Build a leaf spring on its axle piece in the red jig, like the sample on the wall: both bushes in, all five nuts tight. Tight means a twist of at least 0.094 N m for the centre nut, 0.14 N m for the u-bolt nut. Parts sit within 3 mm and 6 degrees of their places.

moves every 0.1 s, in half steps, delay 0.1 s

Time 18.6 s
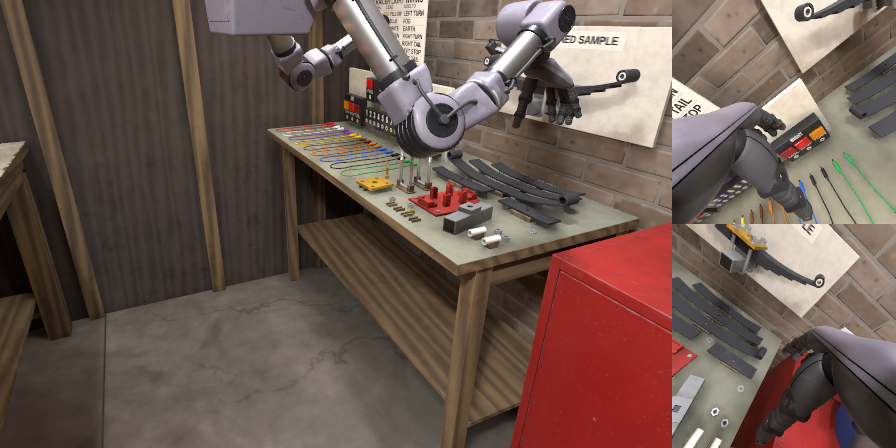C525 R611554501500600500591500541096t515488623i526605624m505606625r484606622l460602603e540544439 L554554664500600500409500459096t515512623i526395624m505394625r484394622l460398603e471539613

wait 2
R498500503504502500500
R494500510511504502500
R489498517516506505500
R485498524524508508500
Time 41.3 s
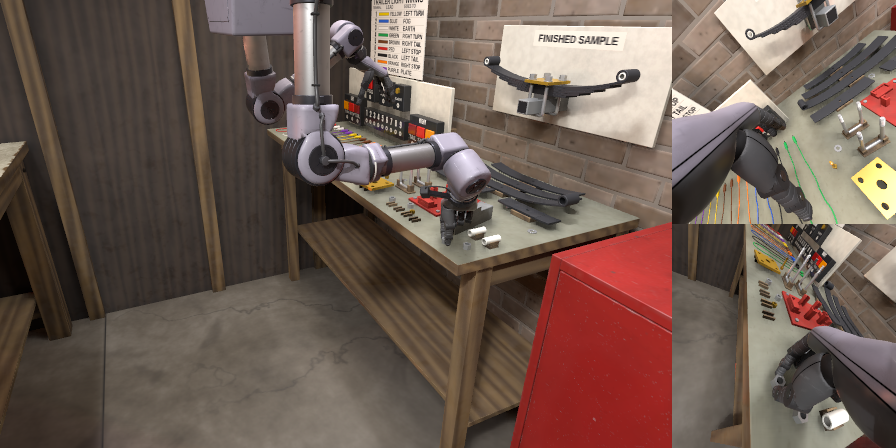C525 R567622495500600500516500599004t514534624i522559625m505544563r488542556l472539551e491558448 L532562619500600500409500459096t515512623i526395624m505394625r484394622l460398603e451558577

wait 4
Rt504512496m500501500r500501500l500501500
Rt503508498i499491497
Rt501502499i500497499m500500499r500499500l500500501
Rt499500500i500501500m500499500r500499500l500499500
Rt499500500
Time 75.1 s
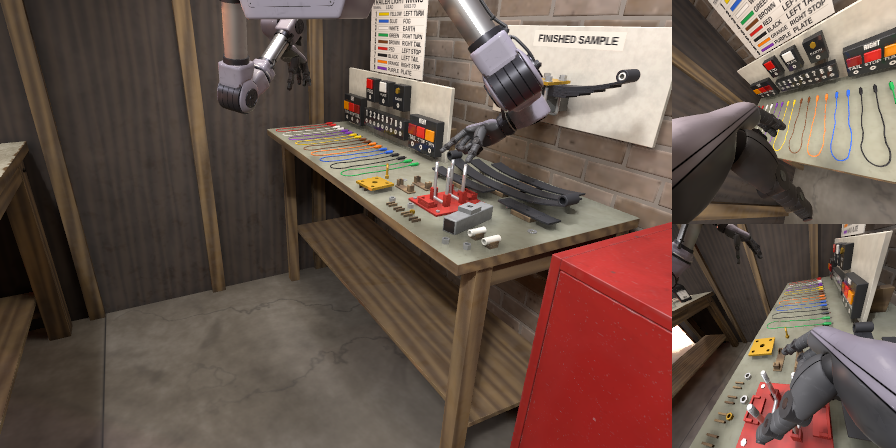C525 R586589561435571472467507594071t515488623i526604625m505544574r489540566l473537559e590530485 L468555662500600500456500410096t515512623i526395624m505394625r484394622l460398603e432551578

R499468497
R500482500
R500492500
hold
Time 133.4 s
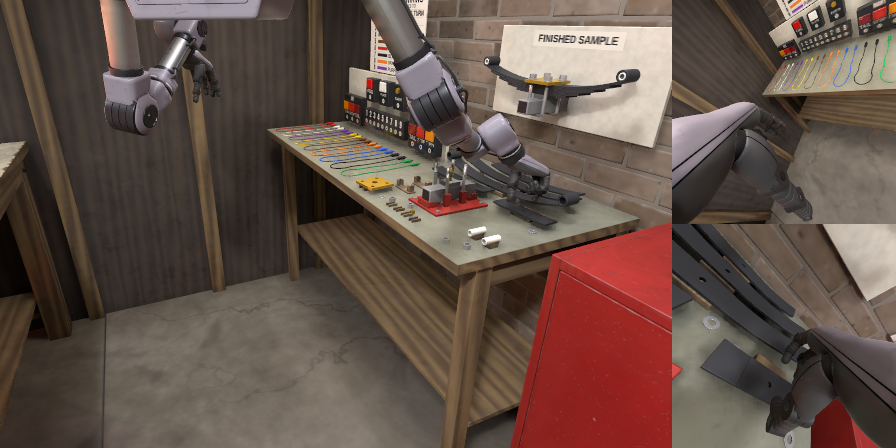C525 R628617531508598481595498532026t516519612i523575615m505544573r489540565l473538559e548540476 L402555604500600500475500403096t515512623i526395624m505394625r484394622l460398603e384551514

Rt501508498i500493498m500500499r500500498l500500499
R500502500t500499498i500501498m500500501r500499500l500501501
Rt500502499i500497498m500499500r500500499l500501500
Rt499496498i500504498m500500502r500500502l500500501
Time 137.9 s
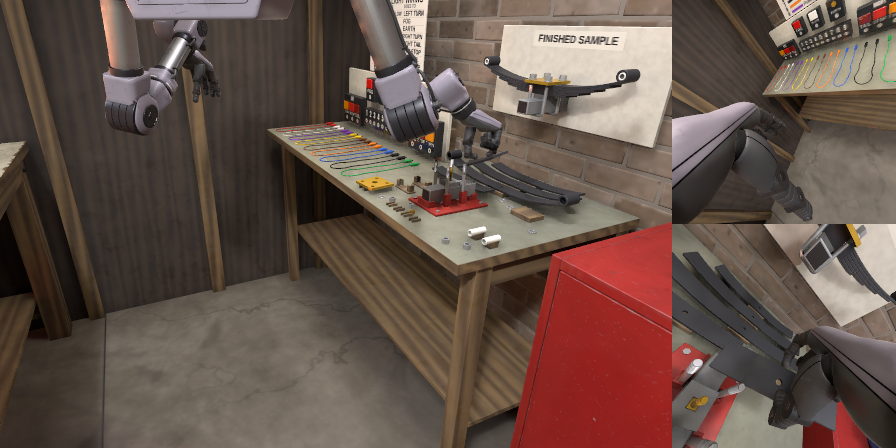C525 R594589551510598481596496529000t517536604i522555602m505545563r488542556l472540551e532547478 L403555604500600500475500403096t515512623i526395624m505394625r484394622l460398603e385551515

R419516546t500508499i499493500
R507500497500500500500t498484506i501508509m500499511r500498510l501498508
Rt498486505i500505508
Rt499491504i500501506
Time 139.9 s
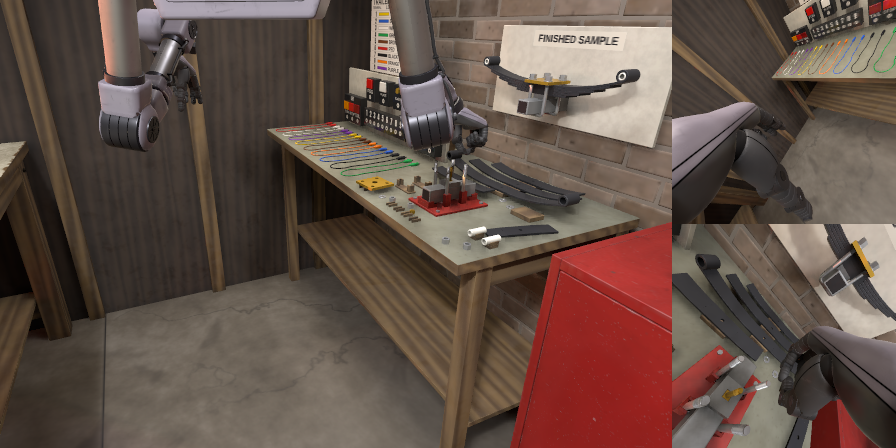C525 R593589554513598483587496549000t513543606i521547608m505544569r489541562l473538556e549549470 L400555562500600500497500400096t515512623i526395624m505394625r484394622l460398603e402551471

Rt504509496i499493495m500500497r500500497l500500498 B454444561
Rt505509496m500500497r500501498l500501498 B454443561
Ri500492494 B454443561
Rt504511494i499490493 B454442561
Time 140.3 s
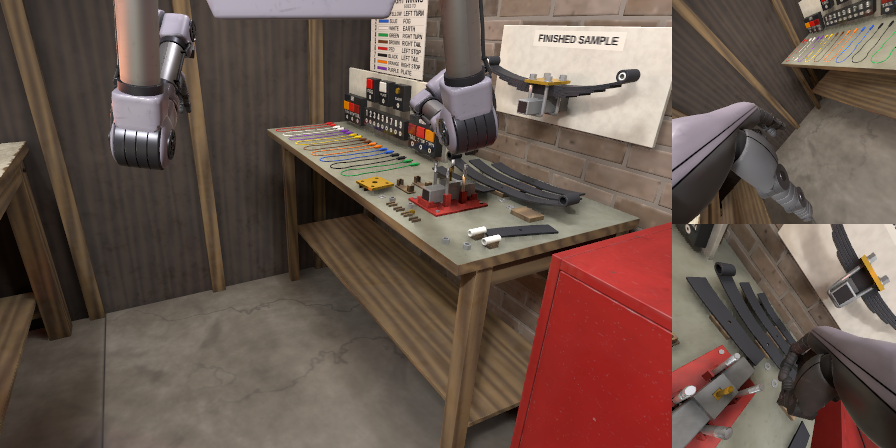C525 R596589555516598486577496563000t513543607i521548609m505544566r488541559l473538554e568549464 L405555529500600500515500401096t515512623i526395624m505394625r484394622l460398603e423551439

Rt504511494l500501499 B455443560
B456446558
Rt504510494i499491493 B458449555
B462454550
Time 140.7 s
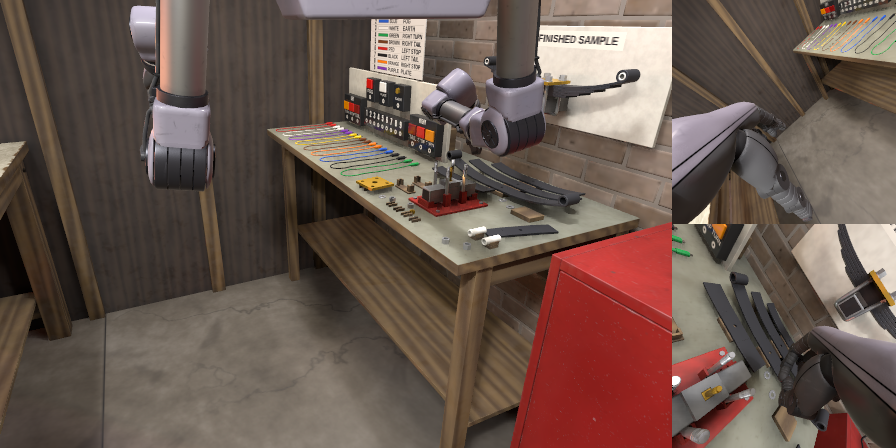C525 R600589556518598489567496574000t513543607i521548609m505544566r488541559l472539553e583549462 L415555502500600500529500404096t515512623i526395624m505394625r484394622l460398603e442551419

Ri499490493 B465458546
Rt505512493i499489492m500501500 B470464539
B474469533
Rt505511494r500500499 B479475527
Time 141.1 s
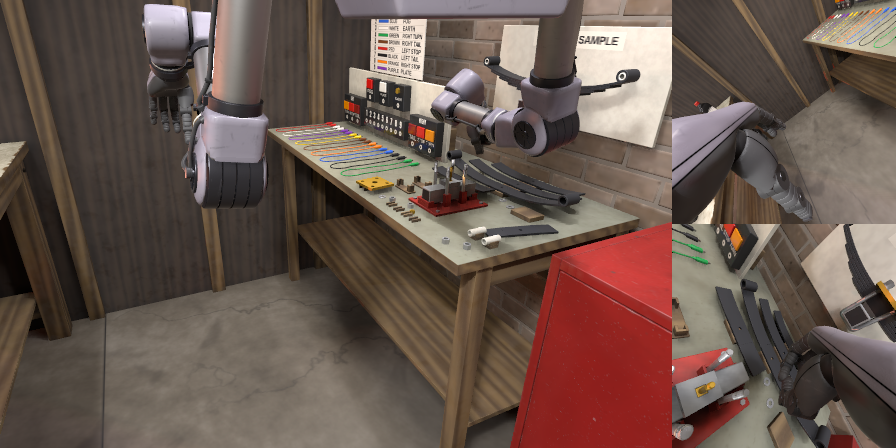C525 R602589557519598491556496583000t513543607i521548608m505544566r488541559l472539553e601549462 L426555478500600500542500409096t515512623i526395624m505394625r484394622l460398603e469551397

B484482520
B490488513
Ri499490493
hold
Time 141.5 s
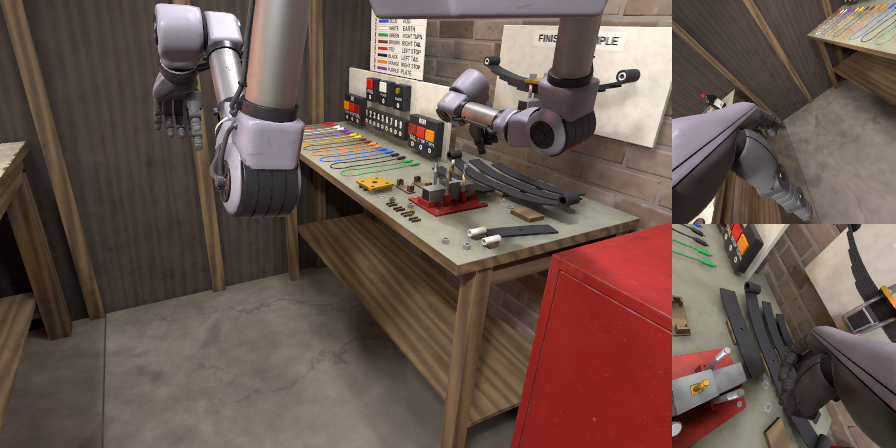C525 R603589558520598492553496585000t513543607i521548608m505545566r488541558l472539553e606549463 L431555472500600500546500411096t515512623i526395624m505394625r484394622l460398603e476551393

hold
hold
hold
hold
hold
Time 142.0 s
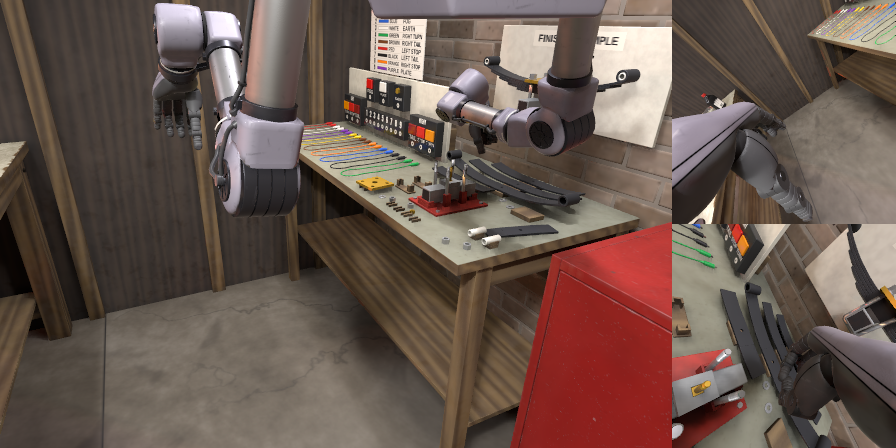C525 R603589558519598492553496585000t513543607i521548608m505545566r488541558l472539553e605549463 L430555472500600500546500411096t515512623i526395624m505394625r484394622l460398603e476551393

R509514475501492503500r500500501
R519530448500482507500t504508496i500494495m500499502r500500503l500499502
R530548419501472510500t503500499i500502499m500499505r500499506l500499504
R535552411501468513500t502498501i500503501m500499508r500499506l500499505
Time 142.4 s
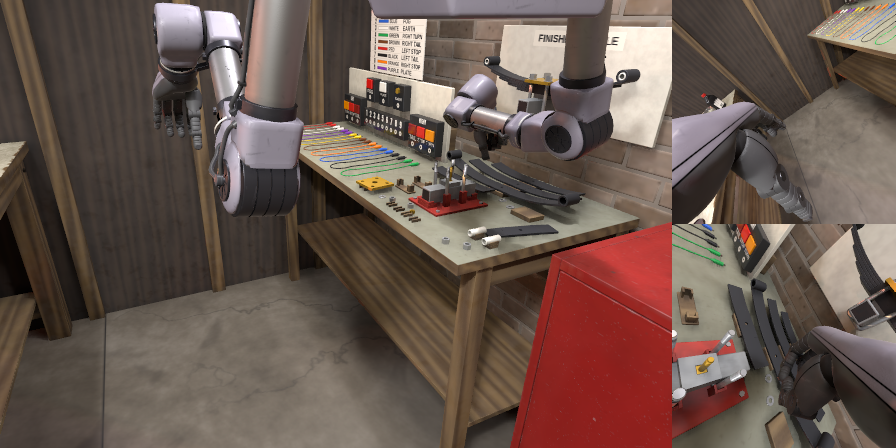C525 R606595549516599495543498590000t513543607i521549608m505544568r488541561l473538555e615549452 L430555472500600500546500411096t515512623i526395624m505394625r484394622l460398603e476551393

R537552403501468513500t502495501i500506501m500500506r500499505l500499505
R543552397501466513500t501497501i500503501m500500504
R541552401500466514500t501495500i500506500
R538556401500466514500t500498500i500502500
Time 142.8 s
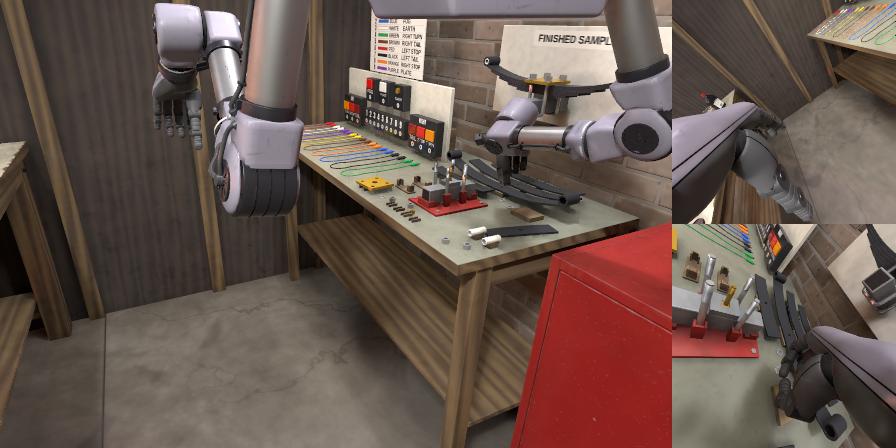C525 R614606529509600498521500598000t515538608i522554609m505543574r489540566l473538560e635540431 L430555472500600500545500411096t515512623i526395624m505394625r484394622l460398603e476551393

R538556399500468514500t500496500i500505500
R538556401501470513500t500498500i500501500
R528554433501478510500t500495500i500504500
R514550466t501493500i501507500
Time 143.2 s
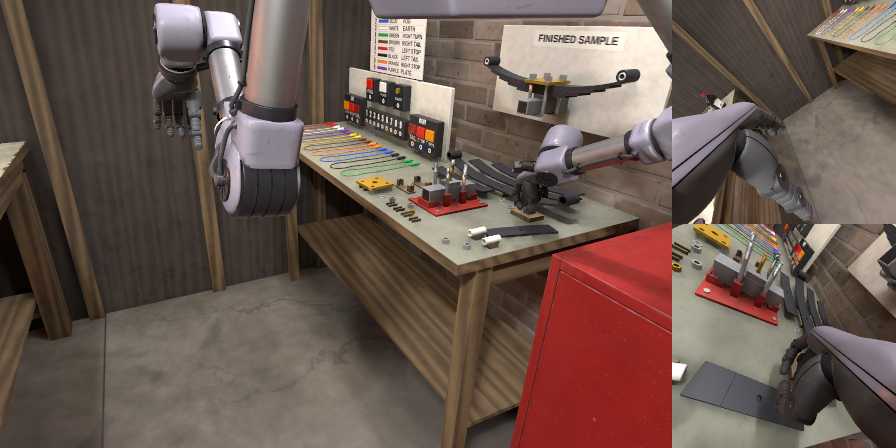C525 R620617510501600500501500600001t515535608i522558609m505543574r489540566l473538560e646529420 L430555472500600500546500411096t515512623i526395624m505394625r484394622l460398603e476551393

R501532491501496503500t500490502i501510500
R499514497t500489500i501511500
Rt500489500i501511500
Rt500491500i501510500
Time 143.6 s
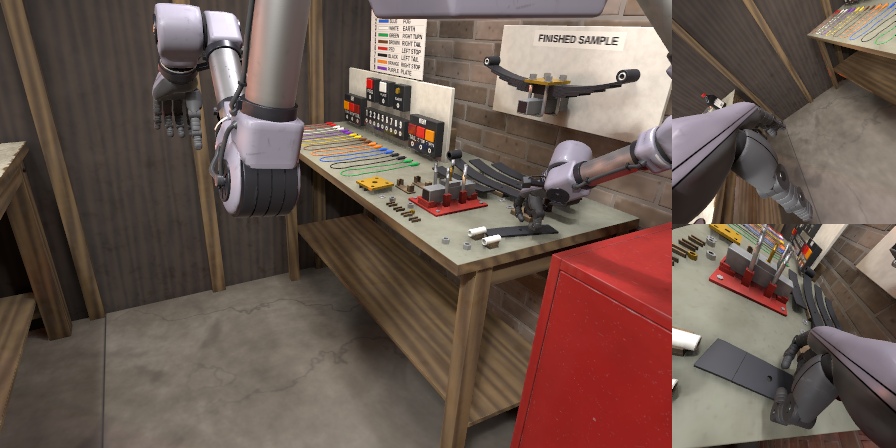C525 R620621509500600500499500600020t515522608i523571609m505543574r489540566l473538560e644531419 L430555472500600500546500411096t515512623i526395624m505394625r484394622l460398603e476551393

Rt500493500
R500500500
hold
hold
hold
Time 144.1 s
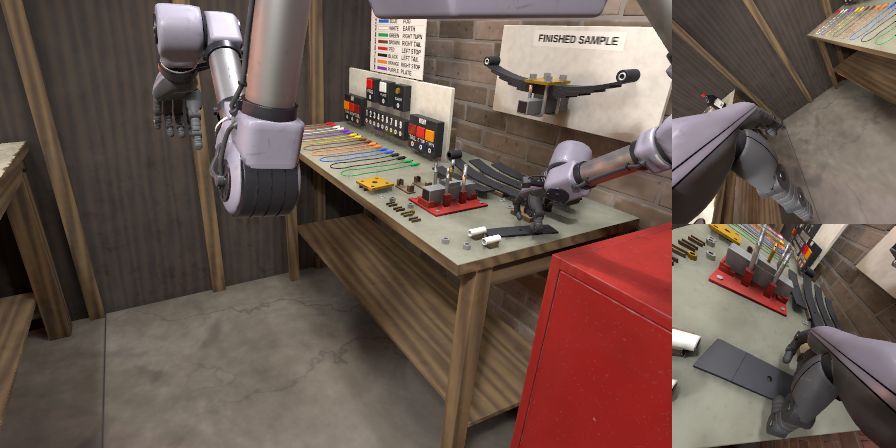C525 R620621509500600500499500600030t515516608i524577609m505543574r489540566l473538560e644531419 L430555472500600500546500411096t515512623i526395624m505394625r484394622l460398603e476551393

R497516501
R496528502498502499500
R494530501
R499520502
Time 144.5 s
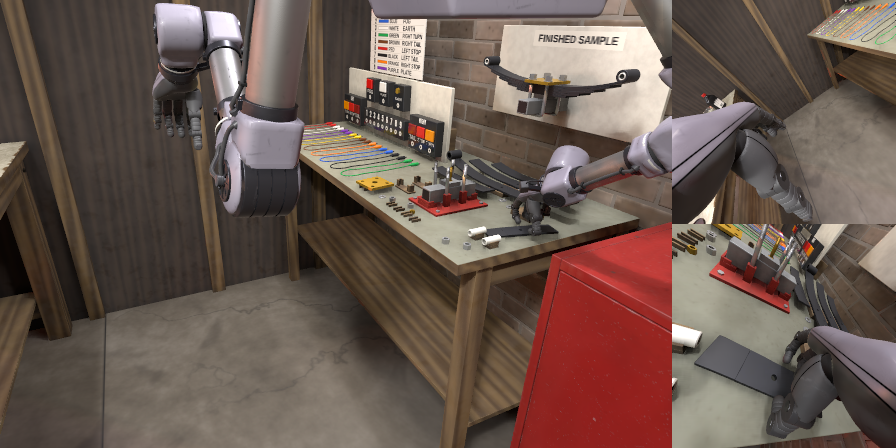C525 R620625509500600499500501600030t515516608i524577609m505543574r489540566l473538560e640534420 L430555472500600500546500411096t515512623i526395624m505394625r484394622l460398603e476551393

R500510500
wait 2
Ri500499501
Ri499495501
hold
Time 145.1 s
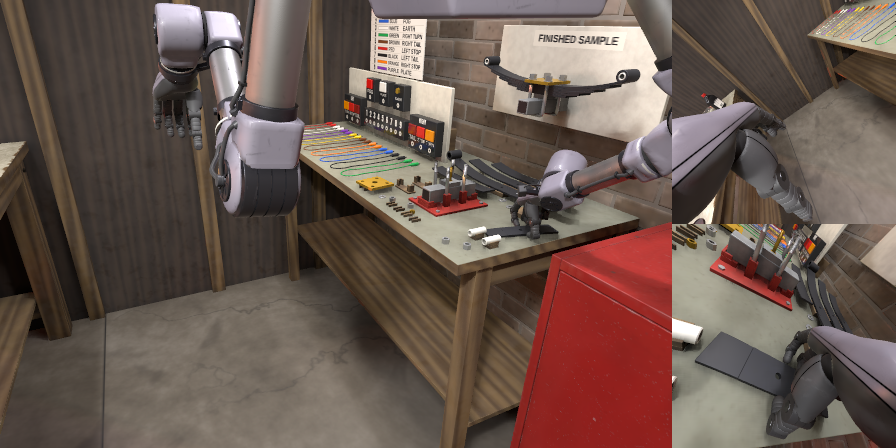C525 R620627509500600499500501600030t515515608i524577609m505543574r489540566l473538560e639534420 L430555472500600500546500411096t515512623i526395624m505394625r484394622l460398603e476551393

Ri499495500
Ri499495500
Rt500501500i500499500
Rt501509498i500493497m500500498r500500499l500500499
R501502498t502517496i499486494m500500497r500500497l500500497
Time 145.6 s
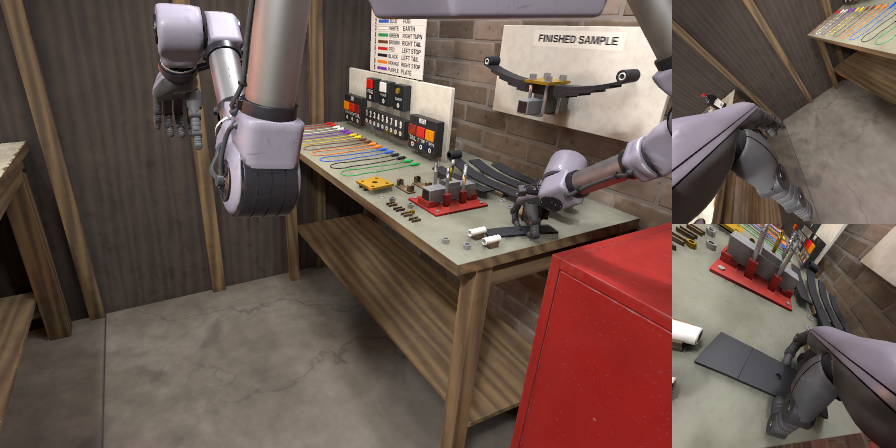C525 R620626509500600499500501600028t515515609i523572610m505543574r489540566l473538560e639534420 L430555472500600500546500411096t515512623i526395624m505394625r484394622l460398603e476551393

Rt502522494i499481491m500500497
Rm500500497r500500497
Rt502522494i498479491m500500497r500500497l500500498
Rm500500497l500500498
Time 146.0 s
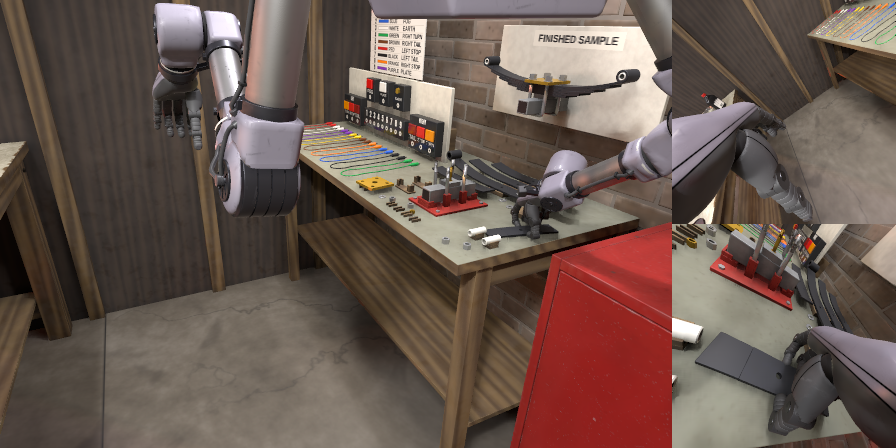C525 R620627509500600499500501600024t514518608i523571609m505543570r489540562l473538557e639534420 L430555472500600500546500411096t515512623i526395624m505394625r484394622l460398603e476551393

Rm500500497r500500497l500500498
Rm500500497r500501497l500500498
hold
Rt504522494m500500497r500501498l500501498
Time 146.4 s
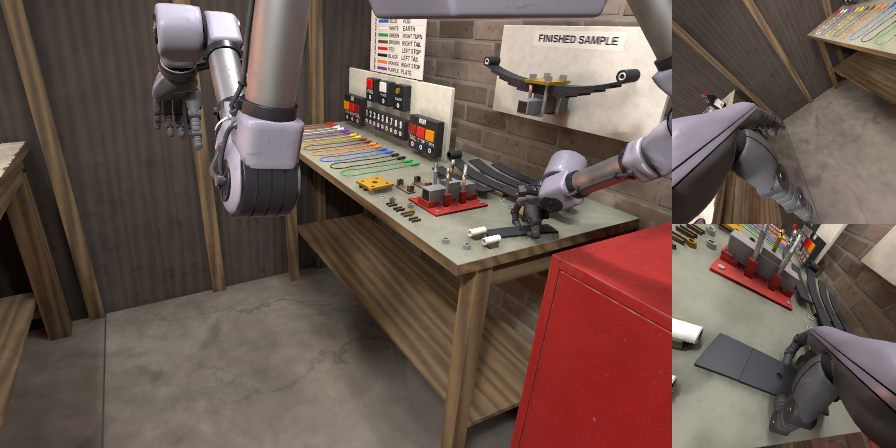C525 R620627509500600499500501600024t513518608i523571609m505543566r488541558l473538554e639534420 L430555472500600500546500411096t515512623i526395624m505394625r484394622l460398603e476551393

hold
Rt505522494m500501498r500501498l500501498
hold
hold
R500494500502500497500m500501499r500501500l500501499
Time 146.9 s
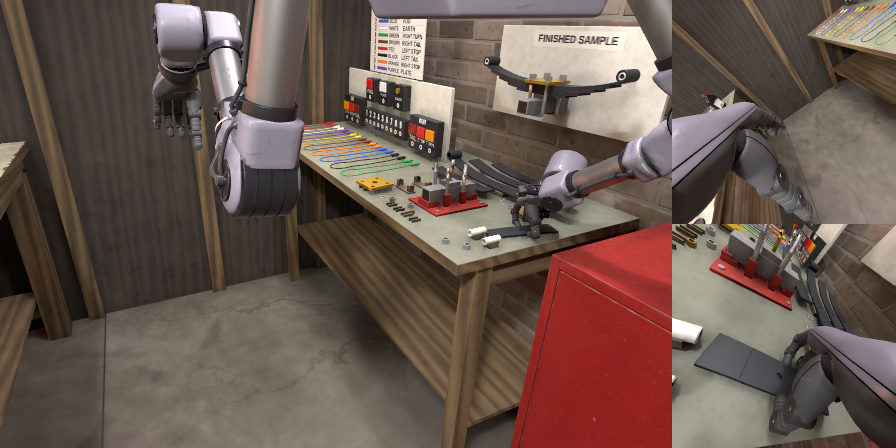C525 R620627509500600499500501600024t514518608i523571609m505544564r488542556l473539552e639534420 L430555472500600500546500411096t515512623i526395624m505394625r484394622l460398603e476551393

R500488500503500492500
R498486499502500489500
R498484499502500489500
R498484499502500489500
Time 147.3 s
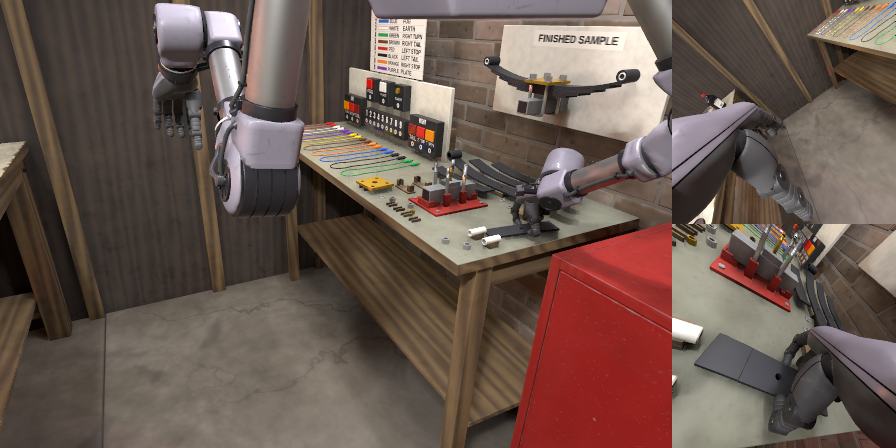C525 R620624509507600501500499600025t514518609i523571609m505545563r488543556l472540551e639534419 L430555472500600500546500411096t515512623i526395624m505394625r484394622l460398603e476551393

R497482501501498491500
R498482503501498491500
R497480508502498489500
R495488518502496494500
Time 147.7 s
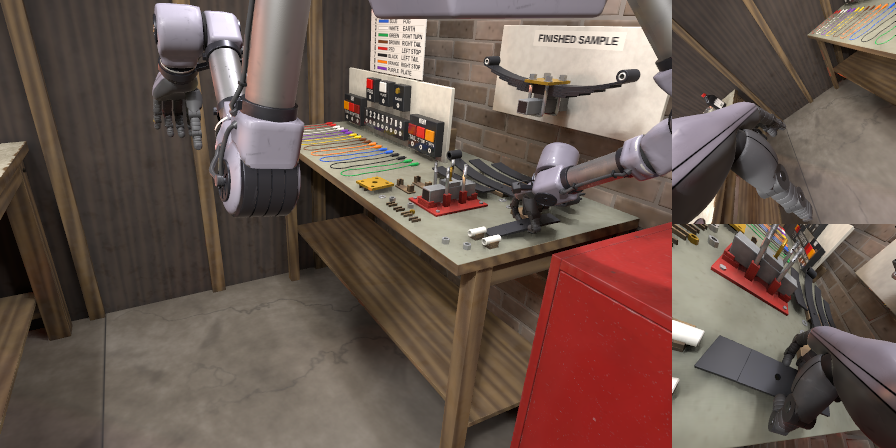C525 R620621509513599502499499600025t514518609i523570609m505545563r488543556l472540551e638534418 L430555472500600500546500411096t515512623i526395624m505394625r484394622l460398603e476551393

R492494531499492497500
R494498536500490500500t505524491i499482492l500501500
R494498536500490500500
R496500533500490500500
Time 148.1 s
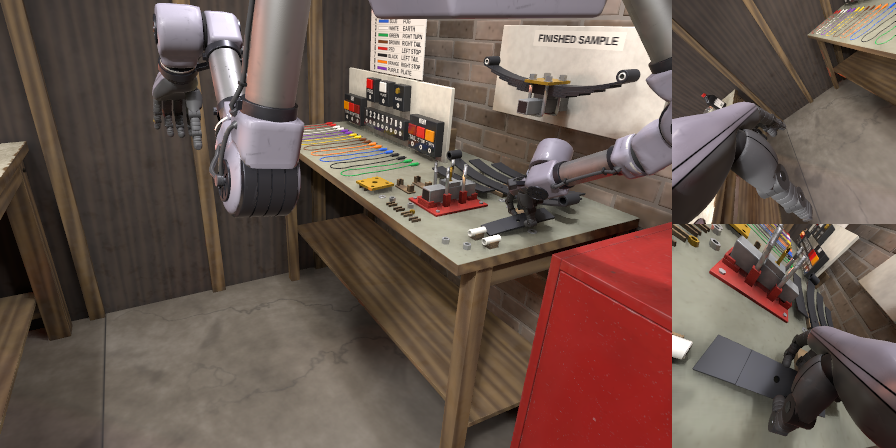C525 R618621516515599503492499600025t514517611i523568608m505545563r488543556l472540551e638536422 L430555472500600500546500411096t515512623i526395624m505394625r484394622l460398603e476551393

R493498533500490500500
R494498532500490500500
R494496532500490500500
R495496535500490500500
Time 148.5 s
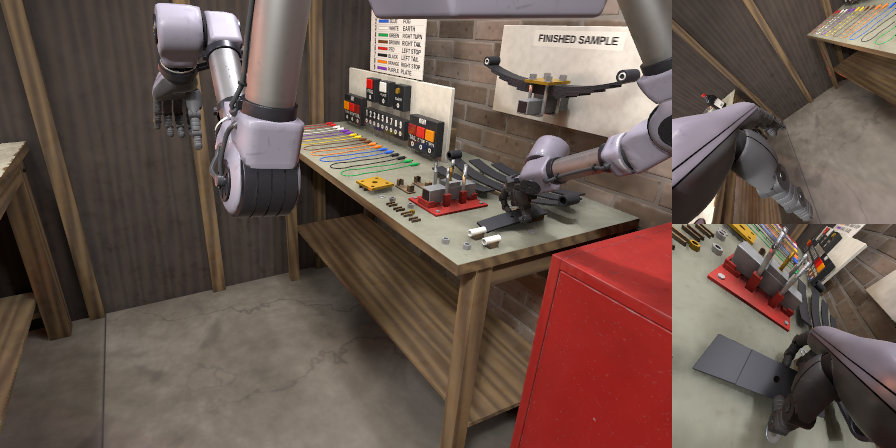C525 R617621522515599503486499599025t514517611i523568608m505545563r488543556l472540551e637538426 L430555472500600500546500411096t515512623i526395624m505394625r484394622l460398603e476551393

R494496536500490500500
R495498535500490500500t505524489i499484493
R496498533502490501500
R496498533502490501500
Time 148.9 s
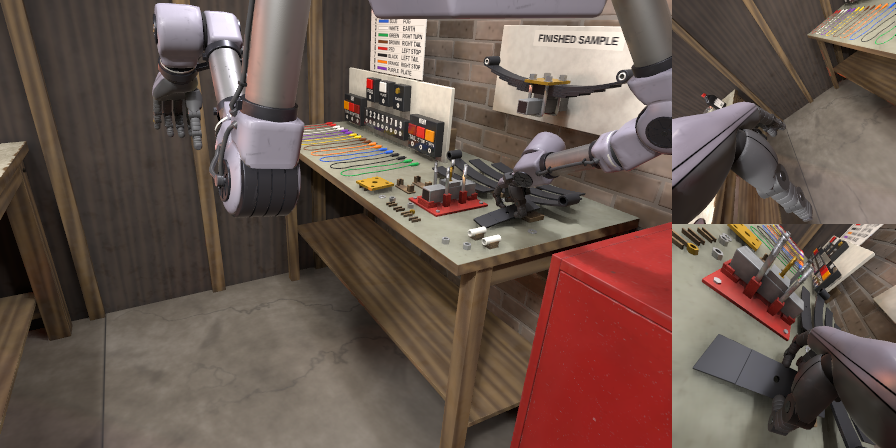C525 R616621530514599505478498598025t514518611i523568608m505545563r488543556l472540551e636539433 L430555472500600500546500411096t515512623i526395624m505394625r484394622l460398603e476551393

R495498530500490500500
R495498527499492502500
R497502519498496503500
R500506512498498506500
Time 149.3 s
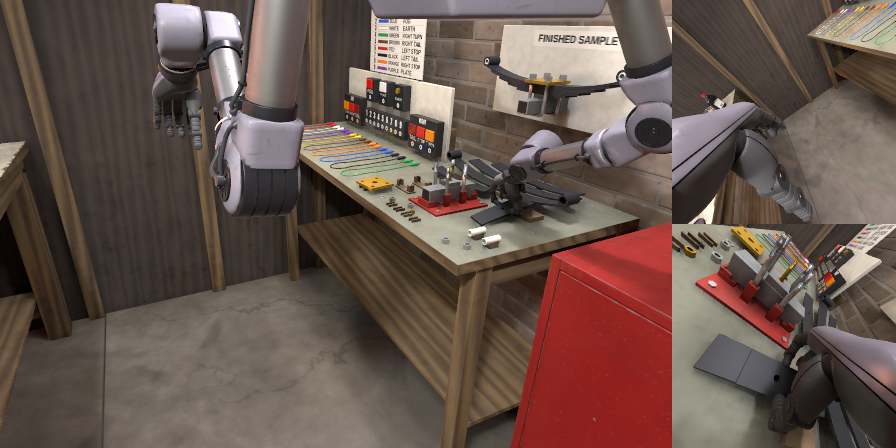C525 R615621535513599505473499596024t514518611i523569609m505545563r488543556l472540551e635540438 L430555472500600500546500411096t515512623i526395624m505394625r484394622l460398603e476551393

R501506506497498508500
R502504501
hold
hold
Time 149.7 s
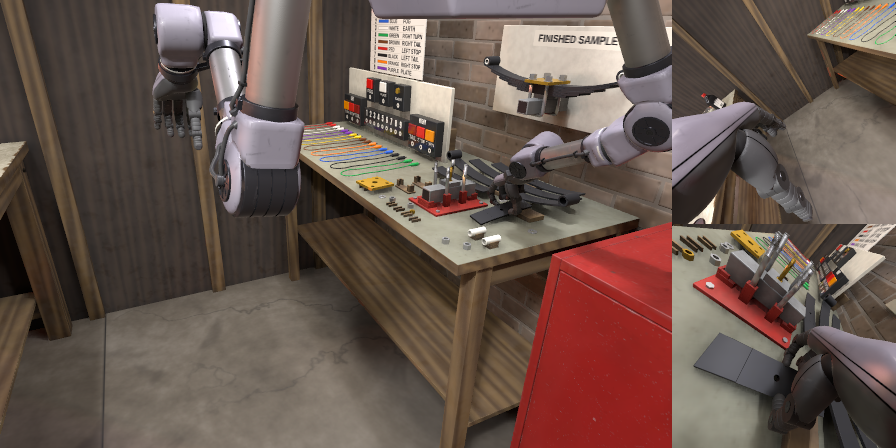C525 R615622536509600504472499596024t514518610i523569609m505545563r488543556l472540551e636540440 L430555472500600500546500411096t515512623i526395624m505394625r484394622l460398603e476551393

R501502498t503519494i499486496
Rt501506498i499495499
Rt500499500i500499500
Ri500500499
Rt500498500i500500499
